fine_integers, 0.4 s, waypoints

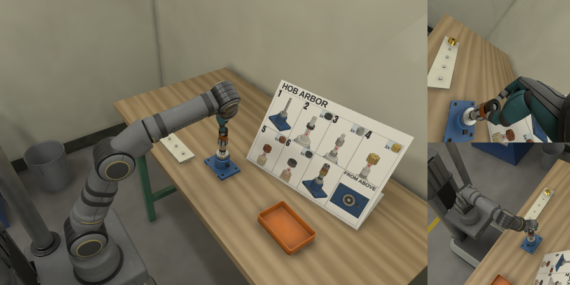R 535 18 168, 2 -1 -100, 66 75 1, 15, tips 13 20 105, 12 57 105, 5 38 52. Base. Camera 60 -607 781, 44 62 -65, 82 -57 1
53533,1837,16846,10926,29195,-12,1478,1253,2002,10469,1249,5692,10511,547,3787,5229,0,0,0

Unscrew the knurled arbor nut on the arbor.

53559,1855,16880,10912,29195,0,2188,1308,1463,10506,1238,6073,10539,547,3787,5429,1,1,0
